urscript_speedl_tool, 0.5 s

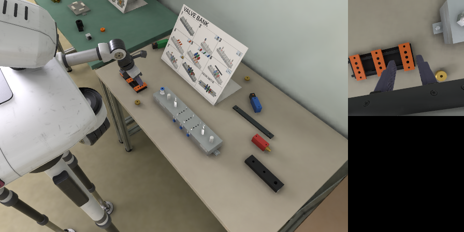R -173 873 859, 24 95 18, 61 0 -80, 40. Base. Camera 937, 0 80 60, 100 0 0

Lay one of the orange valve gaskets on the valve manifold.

speedl(in_tool([-0.002, -0.002, 0.005, 0.00, 0.00, -0.01]), a=5)
rq_move(162)
set_base([0.000, 0.000, 0.000])
